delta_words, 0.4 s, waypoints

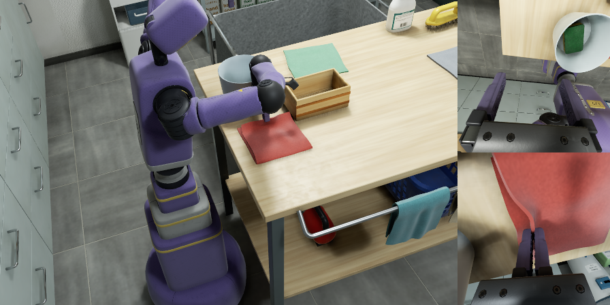R 38 934 1095, 5 98 -17, 30 -18 -94, 3. L -63 669 1388, 0 100 0, 31 0 -95, 68. Camera 979, -6 70 71, 100 9 0

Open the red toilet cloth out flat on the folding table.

R right 4 up 24 near 10 tipaway 1 close 3 L right 0 tipaway 0
